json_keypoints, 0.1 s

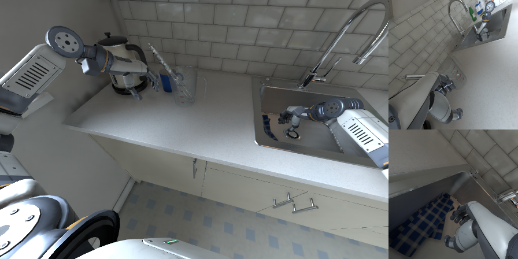R 594 -286 862, -1 -1 -100, 96 27 -2, 40, tips 15 19 124, 21 74 125, 4 74 125, -12 75 122, -27 77 109. L 460 280 1036, 14 -11 -98, -76 63 -18, 50, tips 15 -15 125, 21 -79 125, 4 -79 125, -13 -80 121, -28 -82 109. Head 14 50. Camera 114 19 1309, 62 16 -77, 25 -97 0
{"right": {"points": [595.8, -284.4, 982.5, 565.5, -293.7, 862.9, 623.1, -277.7, 862.0], "thumb": [15.0, 19.5, 124.0], "index": [21.0, 74.3, 125.4], "middle": [4.1, 74.3, 125.1], "ring": [-12.4, 75.0, 121.8], "little": [-27.5, 77.0, 109.3]}, "left": {"points": [443.8, 293.7, 1153.9, 433.8, 302.2, 1029.6, 486.5, 258.4, 1041.9], "thumb": [14.6, -14.6, 124.6], "index": [21.1, -79.2, 125.4], "middle": [3.9, -79.3, 125.5], "ring": [-12.5, -79.7, 121.5], "little": [-27.7, -81.6, 109.3]}, "head": [0.250, 0.879]}

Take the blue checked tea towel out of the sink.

{"right": {"points": [609.2, -290.9, 950.6, 576.7, -304.3, 832.0, 634.4, -287.7, 829.5], "thumb": [15.1, 19.4, 124.0], "index": [21.0, 73.8, 125.4], "ring": [-12.5, 75.2, 121.7], "little": [-27.2, 77.2, 109.2]}, "left": {"points": [444.1, 293.7, 1153.7, 434.1, 302.1, 1029.5, 486.7, 258.4, 1041.7], "thumb": [14.7, -14.5, 124.6], "middle": [4.5, -79.0, 125.8], "ring": [-12.1, -79.4, 121.4], "little": [-27.7, -81.8, 109.3]}}
